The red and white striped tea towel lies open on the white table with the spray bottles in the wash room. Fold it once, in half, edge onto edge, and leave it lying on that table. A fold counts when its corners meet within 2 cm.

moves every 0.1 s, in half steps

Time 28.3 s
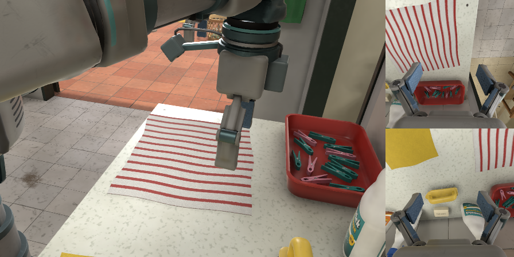C531 R520559338499600500532500595096e461517284 L507556449499600500531501595096e440516491

R496498497500500500460 L497496499500500500460
R489500504500504500500 L491502500500504500500
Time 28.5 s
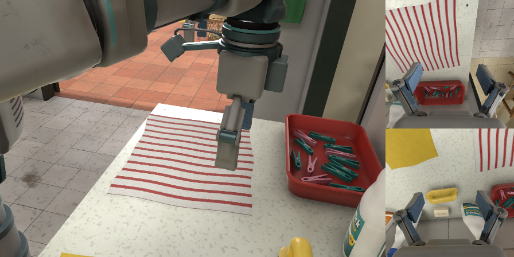C531 R520559338499600500532500595086e461517284 L507556449499600500532501595093e440516491

R478506514500512500500 L483510503500512500500
R456518531500526500500 L470526508500526500500
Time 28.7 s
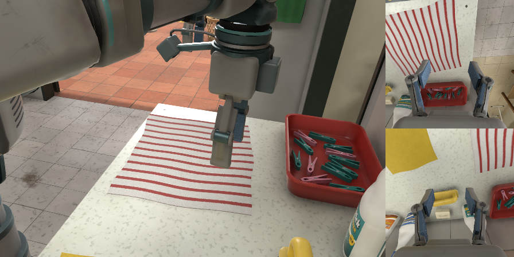C531 R517561340499600500538501592056e461516283 L505558449499600499538501593061e439518492

R431532552500542500500 L455544514500542500500
R416540563500552500500 L447556516500552500500e458544523
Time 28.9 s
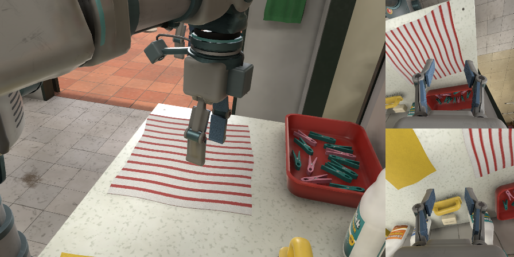C531 R509565347500600499554501584056e460516283 L500564451499600499553501584056e436524496

R412544565502556499500 L444560515502556499500
R414546564502556499500e496482523 L446560514502554499500
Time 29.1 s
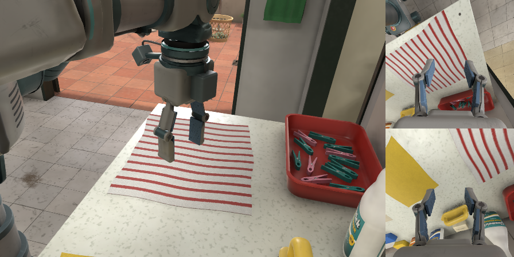C531 R500570354501600500570500571056e460514283 L494571453500600500570500571056e430527497

R415548561501554502500e498480533 L449560512500554500500
R418552562501554502500 L454564512501554502500
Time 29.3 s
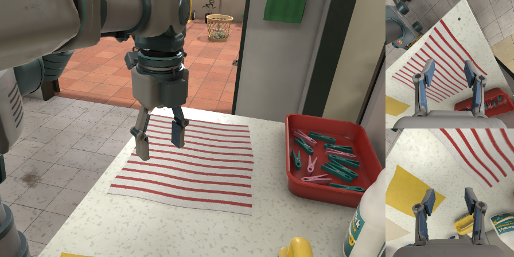C531 R491576361500600499583500555056e459511287 L489578454500600499583500555056e423528498

R419558561503554501500 L457566510503554501500
R425562558503554501500 L462568510502554499500
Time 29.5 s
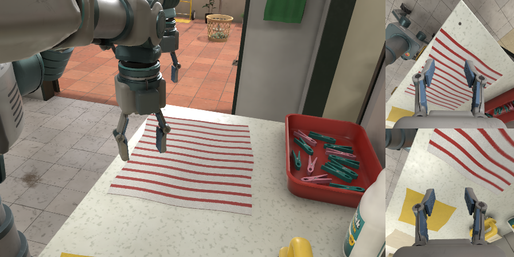C531 R482583367500600500593500537056e459510291 L485586455500600500593500537056e418529498

R427568554501556502500 L466570509500554500500
R433578549500554500500e505496571 L472572507500554500500
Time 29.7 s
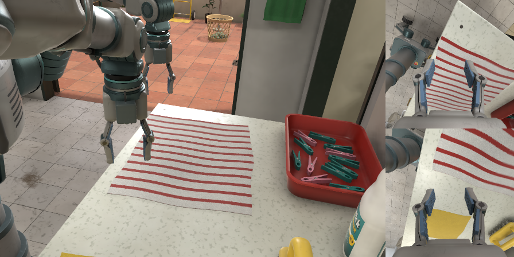C531 R475591373500600499599500517056e460509298 L481594457500600500598500517056e414529498

R446588539502554499500e506502572 L480574504500554500500
R463578528503546501500e507510558 L486560503502546499500
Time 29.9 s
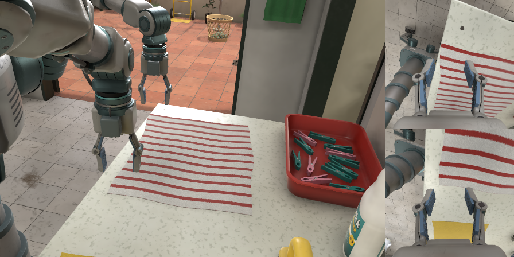C531 R469601378500600499600500497056e460509305 L479603457500600500600500497056e412530498

R482554512503530501500 L493540499502530499500
R494528501502516499500 L496518497500516500500
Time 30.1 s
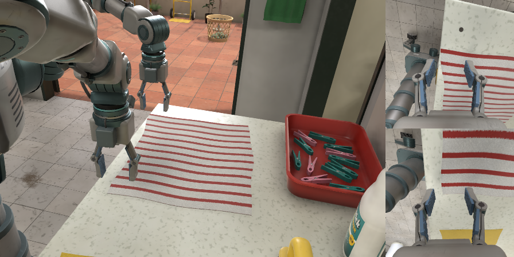C531 R468606379500600500599500488056e461510310 L479607457500600500599500488056e413531498

hold
hold
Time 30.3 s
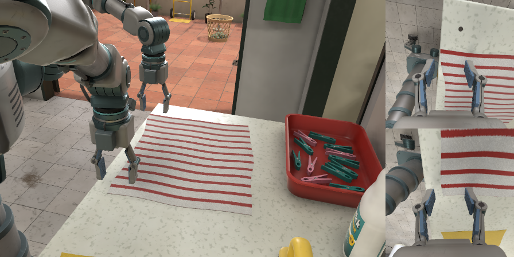C531 R468607379500600500599500487056e461510310 L479607457500600500599500486056e413531498

R497496499
hold
hold
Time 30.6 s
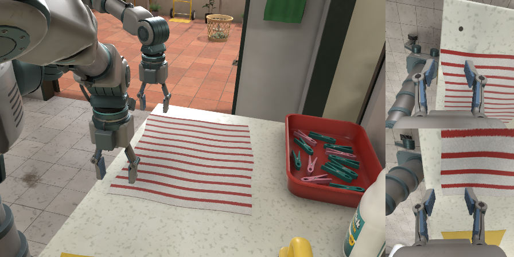C531 R468607379500600500599500487056e461510310 L479607457500600500599500487056e413531498

hold
R496496497 L496494497
hold
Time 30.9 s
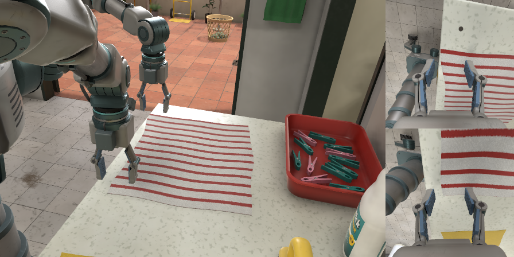C531 R468607379500600500599500487056e461510310 L479607457500600500599500487056e413531498

hold
R497496499
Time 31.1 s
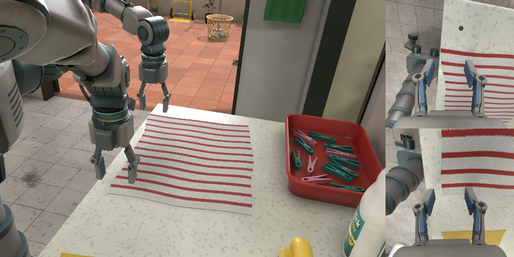C531 R468607379500600500599500487056e461510310 L479607457500600500599500487056e413531498

R499506498 L499504498
R502522495 L500518496
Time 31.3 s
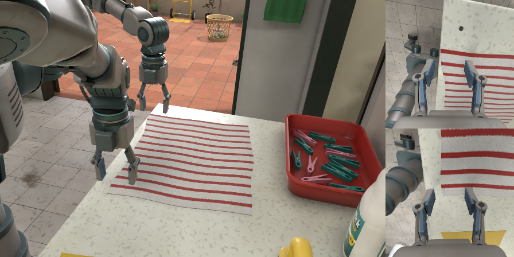C531 R468608378500600500599500487056e461510310 L479608457500600500599500487056e413531498

R503528494 L500524496
R501524497 L498520497
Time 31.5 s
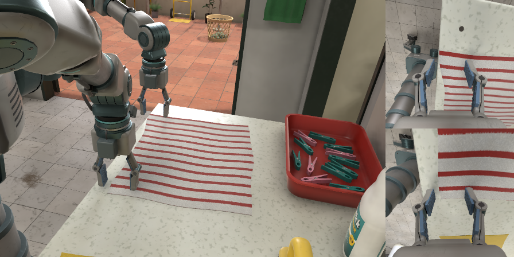C531 R469612378500600500599500487056e462512311 L479611457499600500599501487056e415531499

R497514499 L497514499
R496506497 L497506499
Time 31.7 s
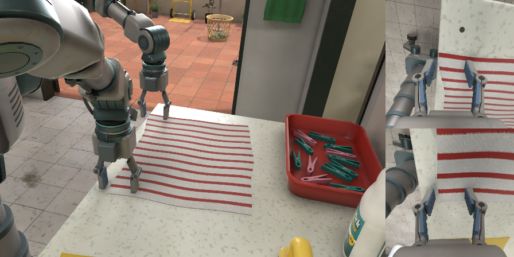C531 R469613378500600500599500487056e462513312 L479613457500600500599500487056e416531499

R496502497
hold
hold
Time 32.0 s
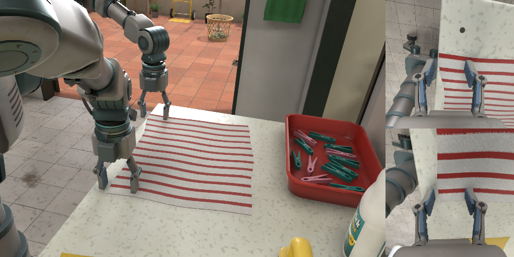C531 R469613378501600500599499487056e462513312 L479613457500600500599500487056e416531499

L499498498
L499500498
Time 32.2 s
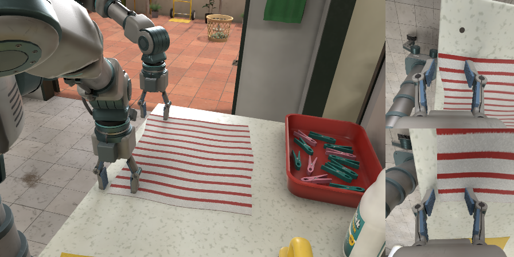C531 R469613378501600500599499487056e462513312 L479613457500600500599500487056e416532499

L496500497
hold
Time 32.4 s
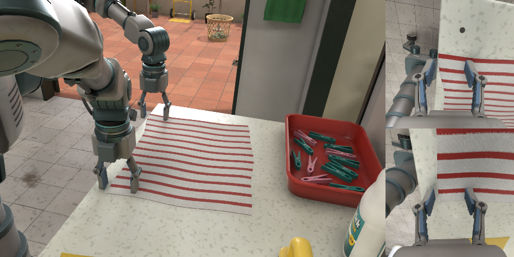C531 R469613378501600500599499487056e462513312 L479613457500600500599500487056e416532499

hold
L499498498
R496502497
L497500499
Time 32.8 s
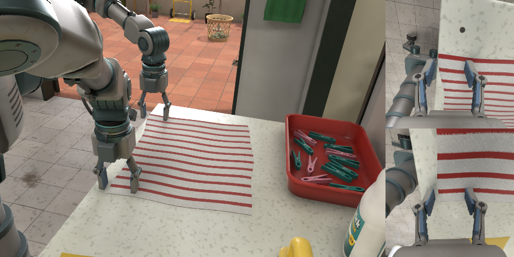C531 R469613378501600500599499487056e462513312 L479613457500600500599500487056e416532499

hold
hold
